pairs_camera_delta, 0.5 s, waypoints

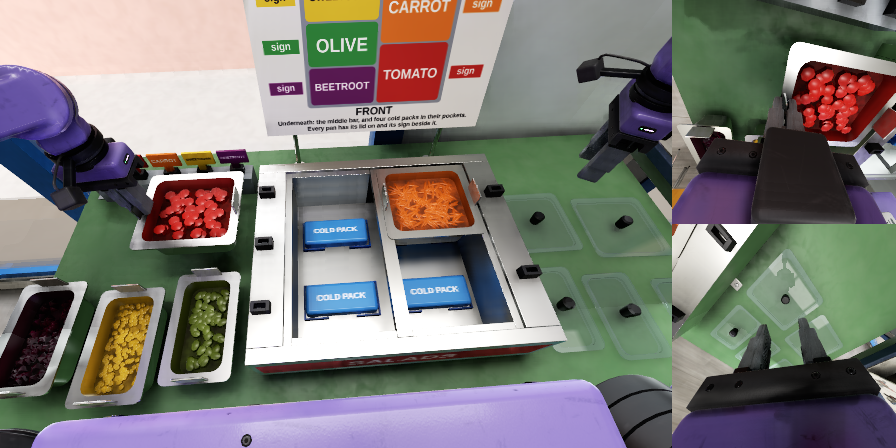R 426 -101 518, 0 54 84, 44 -76 48, 40. L -343 -33 546, 9 52 85, 99 -10 -4, 7. Base. Head -4 58. Camera 1358, 0 -53 -85

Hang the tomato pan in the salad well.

R: position x=+1 y=+0 z=+0 rotation rx=+0.1 ry=+0.0 rz=+0.0 | L: position x=+21 y=-41 z=-78 rotation rx=+0.5 ry=+0.6 rz=-0.9 grip=-7 | base forward=+0 left=+0 turn_left=+0.0 | head pan=+0.0 tilt=-0.1
